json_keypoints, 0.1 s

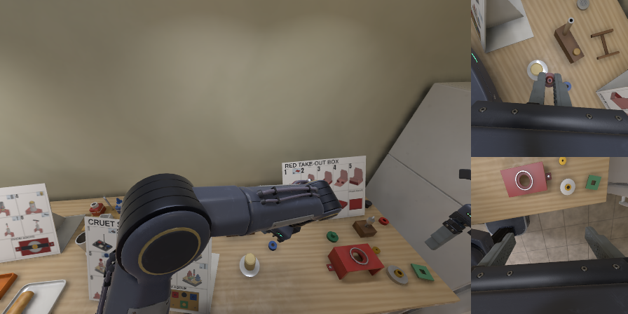R 253 -536 338, 0 0 -100, 0 -100 0, 110. L 352 -102 251, 25 38 -89, 86 -51 2, 12. Base. Camera 59 -4 744, 80 -1 -59, -1 -100 0
{"right": {"points": [253.3, -536.2, 458.4, 253.0, -470.9, 338.5, 253.0, -600.9, 338.2]}, "left": {"points": [321.7, -148.2, 357.8, 365.5, -110.5, 251.4, 338.1, -94.2, 250.7]}, "base": [0.0, 0.0, 0.000]}

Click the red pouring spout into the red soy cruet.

{"right": {"points": [253.5, -536.2, 458.2, 253.2, -471.1, 338.3, 253.2, -601.1, 338.2]}, "left": {"points": [340.4, -96.6, 361.8, 380.9, -56.9, 255.6, 364.0, -46.2, 255.1]}}
